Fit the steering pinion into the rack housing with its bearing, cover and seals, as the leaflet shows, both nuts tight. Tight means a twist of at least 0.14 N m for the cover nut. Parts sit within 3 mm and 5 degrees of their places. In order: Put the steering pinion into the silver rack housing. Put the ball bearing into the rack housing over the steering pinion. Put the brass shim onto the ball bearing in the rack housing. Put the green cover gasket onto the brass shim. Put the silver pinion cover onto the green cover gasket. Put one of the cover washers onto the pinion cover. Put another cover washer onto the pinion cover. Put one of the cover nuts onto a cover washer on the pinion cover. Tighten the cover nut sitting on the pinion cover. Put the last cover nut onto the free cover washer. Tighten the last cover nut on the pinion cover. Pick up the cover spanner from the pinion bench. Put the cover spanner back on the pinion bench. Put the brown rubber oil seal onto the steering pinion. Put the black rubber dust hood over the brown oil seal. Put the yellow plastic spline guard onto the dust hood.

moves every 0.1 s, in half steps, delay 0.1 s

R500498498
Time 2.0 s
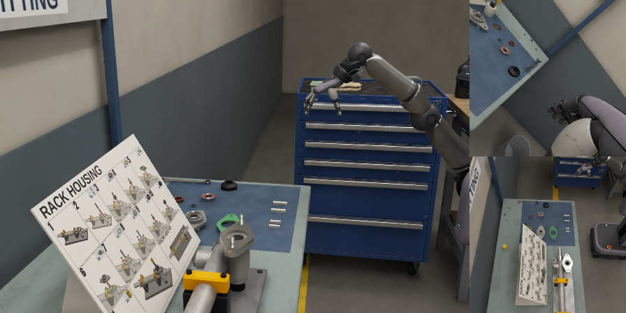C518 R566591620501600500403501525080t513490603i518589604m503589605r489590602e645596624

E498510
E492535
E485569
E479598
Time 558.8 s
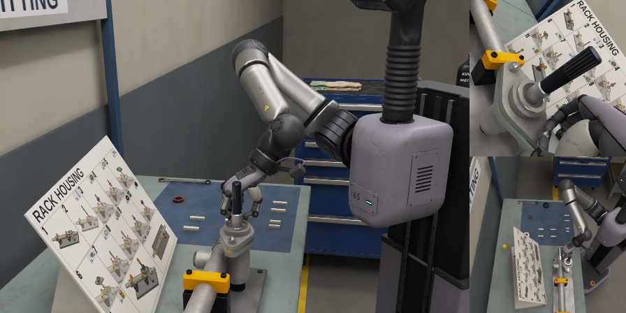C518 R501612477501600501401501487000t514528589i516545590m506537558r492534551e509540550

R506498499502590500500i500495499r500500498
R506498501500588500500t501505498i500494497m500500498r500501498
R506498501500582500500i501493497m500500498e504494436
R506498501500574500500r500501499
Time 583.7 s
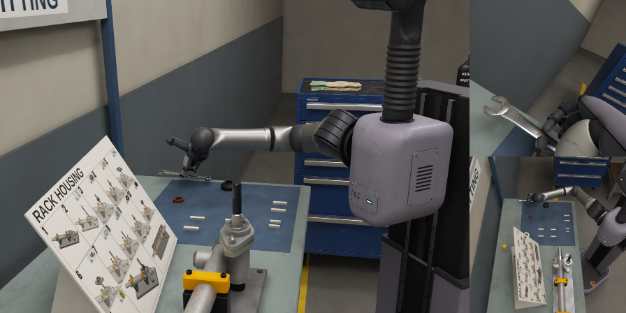C518 R457640619455589507518501598002t515528591i516548592m505538553r491536547e549606600

R500480474496486496500
R501472468496482496500
R501468462495476493500
R502466456495472493500
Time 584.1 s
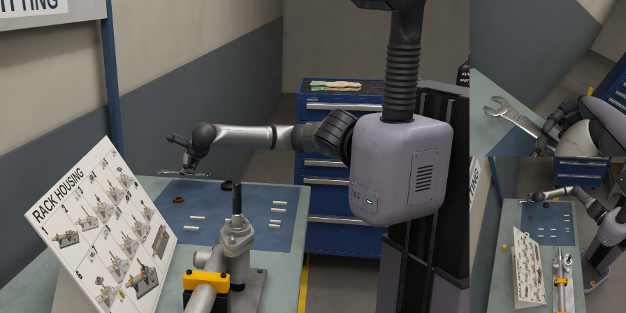C518 R457636615457590501508503600002t515528591i516548592m505538553r491536547e550605601

R504466452495468493500
R505472448496464496500
R505478446498462498500
R505482444500460500500
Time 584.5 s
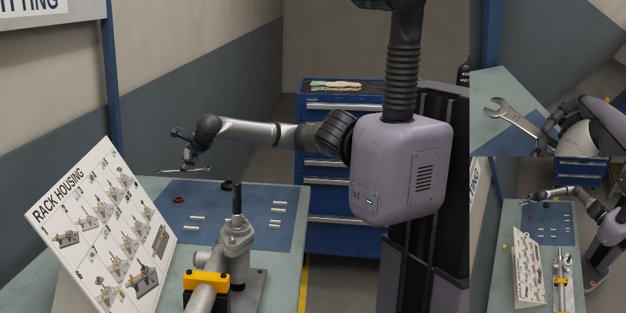C518 R458631606462592490487506599002t515528591i516548592m505538553r491536547e552606601

R507482444500460500500e518514498
R509482447500460500500
R509482449500460500500
R509484449500460500500
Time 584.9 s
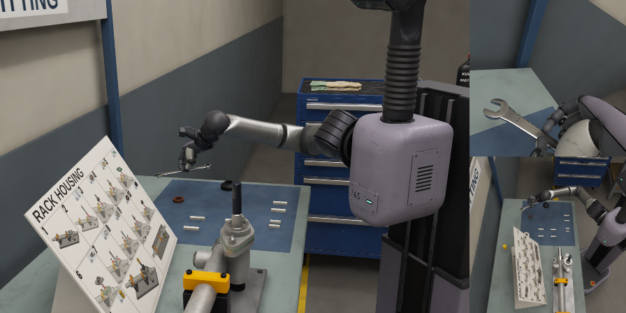C518 R459628595465592481463506593002t515528591i516548592m505538553r491536547e555607601

R509482447500460500500
R507482446500460500500
R503480446500460500500
R505480446500460500500
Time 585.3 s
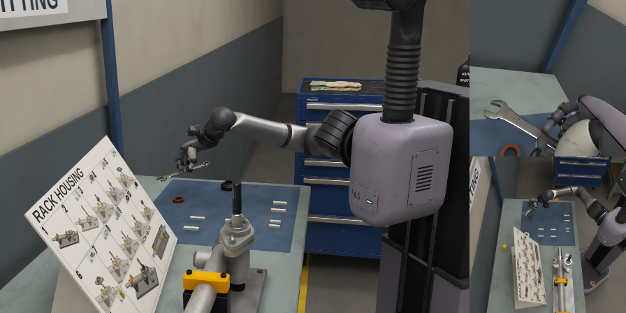C518 R461625586471592473441505580002t515528591i516548592m505538553r491536547e558608601

R507480444500460500500
R509480447498460500500
R509482447498460500500
R507482446500460500500e492504499
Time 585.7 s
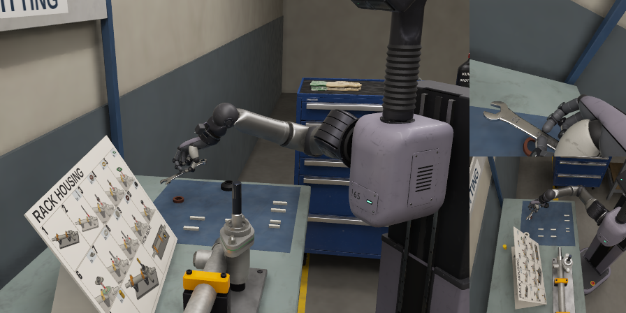C518 R462622575479592466423506563002t515528591i516548592m505538553r491536547e558608601

R507482444500460500500
R505482442500460500500
R505480442500460500500
R505480442500460500500
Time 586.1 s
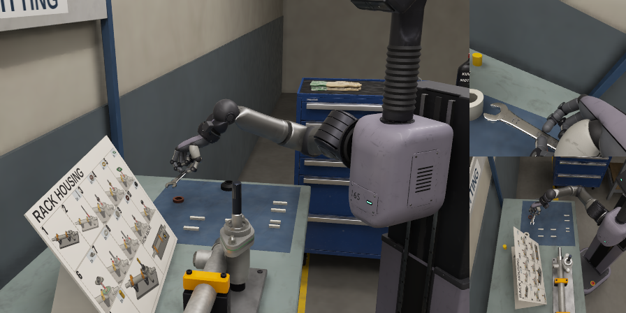C518 R464619565488592462409506541002t515528591i516548592m505538553r491536547e556608601

R507480444500460500500
R505484444500460500500
R505486444500458500500
R507486440500460500500
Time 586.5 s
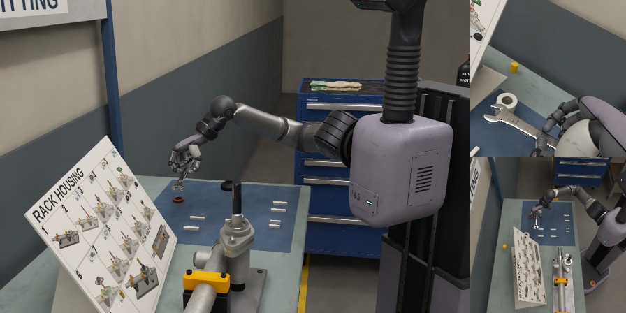C518 R465616555498592461402506517002t515528591i516548592m505538553r491536547e552606601

R509486443500462500500
R508490459498474500500
R504494478
hold
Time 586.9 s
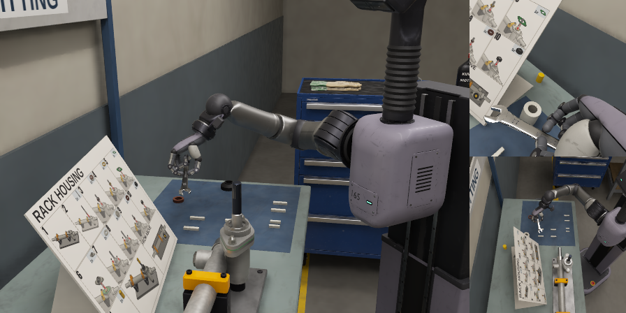C518 R467614546507592461400506496002t515528591i516548592m505538553r491536547e548603601

hold
hold
R502506498
R502512498502502500500
R505520494502506500500
